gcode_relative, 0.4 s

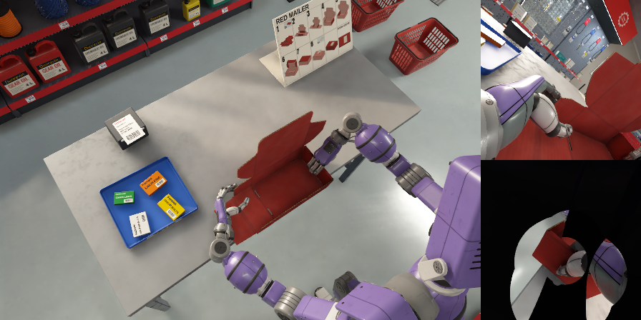R 500 -141 31, -2 13 -99, -15 98 14, 3, tips 15 50 124, 21 70 125, 5 67 125, -12 66 119. L 582 178 47, 14 -97 -18, -99 -14 -4, 51, tips 15 -14 124, 21 -80 125, 4 -81 125, -12 -81 122. Base. Camera 266 486 1235, 32 -29 -90, -58 -81 6

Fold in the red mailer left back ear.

T1 G91 G1 X0.0 Y0.0 Z0.0 A0.0 B0.0 C0.0 S0.0
T2 G91 G1 X-10.4 Y1.3 Z0.2 A-0.3 B0.4 C0.0 S51.9
